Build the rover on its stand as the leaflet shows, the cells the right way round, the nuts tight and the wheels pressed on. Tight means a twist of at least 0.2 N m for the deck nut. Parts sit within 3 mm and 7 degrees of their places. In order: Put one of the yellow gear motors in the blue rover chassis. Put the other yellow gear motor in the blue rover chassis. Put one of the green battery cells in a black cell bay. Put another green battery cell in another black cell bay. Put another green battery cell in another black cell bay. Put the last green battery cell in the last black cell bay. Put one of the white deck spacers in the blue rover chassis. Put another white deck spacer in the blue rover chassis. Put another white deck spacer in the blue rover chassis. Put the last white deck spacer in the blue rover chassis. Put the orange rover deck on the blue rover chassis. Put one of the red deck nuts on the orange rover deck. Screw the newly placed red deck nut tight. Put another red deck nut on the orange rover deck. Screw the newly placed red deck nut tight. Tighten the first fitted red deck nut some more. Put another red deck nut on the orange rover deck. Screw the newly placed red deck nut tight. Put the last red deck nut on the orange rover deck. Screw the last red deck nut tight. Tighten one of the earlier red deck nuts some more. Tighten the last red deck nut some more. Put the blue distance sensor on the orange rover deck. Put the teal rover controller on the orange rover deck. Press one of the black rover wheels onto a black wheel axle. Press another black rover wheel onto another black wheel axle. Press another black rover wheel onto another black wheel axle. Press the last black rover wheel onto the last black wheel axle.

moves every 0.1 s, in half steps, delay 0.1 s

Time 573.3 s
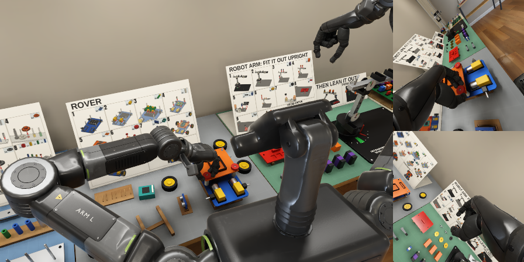C540 R595588441501600499433502574017t515524624i515569626m506544574r490540566l479540559e646599391 L507664393510599505416512446021t518472624i525436626m506435625r490458556l478458551e417610335

Lt499502500i500496500m500497500r500500501l500500501
Lt498502500r500501502l501502503
Li499498500r500501505l501501504
Lr500501505l501501504
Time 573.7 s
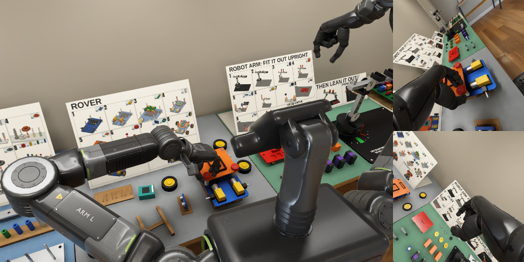C540 R595588441501600499433502574017t515524624i516570626m507544574r490540566l479540559e646599391 L507664393510599505416511446028t517475624i525432625m506432625r490459557l478459552e417609336

Lt499500500m501499501r500501506l501501504
Lr500500505l501501504
hold
L499498497
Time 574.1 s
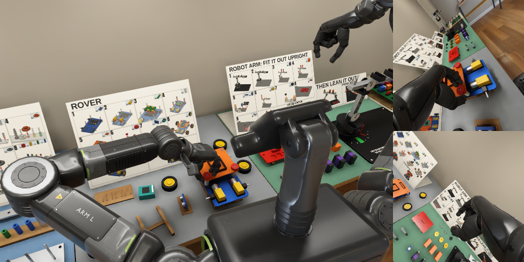C540 R595588441501600499433502574017t515524624i516570626m507544574r490540566l479540559e646599391 L507664393510599505416511446029t516475624i524431625m506431625r490460564l479461558e417609336

L499496497
L498492499
L498486499e501490496
L499480497
